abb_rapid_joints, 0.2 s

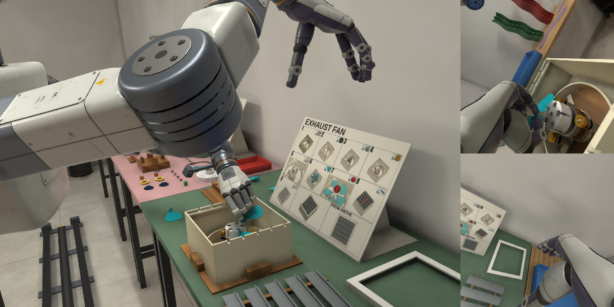R joints 100 29 -65 87 -114 99 -129, 623 -123 1260, 0 0 -100, 100 0 0, 96, tips 15 -12 123, 21 106 124, 4 106 125, -13 107 122, -28 104 102. L joints 38 50 -52 100 104 -50 -81, 505 120 896, 29 -33 -90, 16 94 -30, 0, tips 18 -35 106, 19 -55 107, 7 -45 63, -10 -42 56, -22 -42 51. Torso joints 731. Base. Camera 353 -762 1346, 14 95 -29, 98 -17 -8
T_ROB_R: MoveAbsJ [99.9,28.7,-65.0,86.5,-114.5,98.8,-129.3], vmax, fine, tool0;
T_ROB_R: g_MoveTo 96.0;
T_ROB_R: Set_thumb [15.0,-12.0,123.1];
T_ROB_R: Set_index [21.1,105.6,124.2];
T_ROB_R: Set_middle [4.0,106.2,125.3];
T_ROB_R: Set_ring [-12.5,106.7,121.6];
T_ROB_R: Set_little [-28.1,104.4,102.2];
T_ROB_L: MoveAbsJ [37.8,49.6,-51.8,100.4,104.4,-50.4,-81.0], vmax, fine, tool0;
T_ROB_L: g_MoveTo 0.1;
T_ROB_L: Set_thumb [17.7,-34.9,105.7];
T_ROB_L: Set_index [19.3,-55.0,107.3];
T_ROB_L: Set_middle [6.5,-45.1,63.0];
T_ROB_L: Set_ring [-10.5,-42.2,56.1];
T_ROB_L: Set_little [-21.9,-41.8,51.0];
Set_torso [731.0];
Set_base [0.0,0.0,0.0];

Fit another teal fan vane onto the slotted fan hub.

T_ROB_R: MoveAbsJ [100.0,28.7,-64.9,86.4,-114.4,98.9,-129.4], vmax, fine, tool0;
T_ROB_R: Set_thumb [14.9,-11.9,123.1];
T_ROB_L: MoveAbsJ [37.6,49.4,-52.3,99.4,106.5,-50.1,-83.6], vmax, fine, tool0;
T_ROB_L: g_MoveTo 0.0;
T_ROB_L: Set_thumb [18.3,-38.1,104.1];
T_ROB_L: Set_index [19.9,-51.0,105.3];
T_ROB_L: Set_middle [6.6,-44.8,63.2];
T_ROB_L: Set_ring [-10.7,-42.4,56.0];
T_ROB_L: Set_little [-21.5,-41.8,50.8];
Set_torso [730.1];
Set_base [0.0,0.1,0.0];
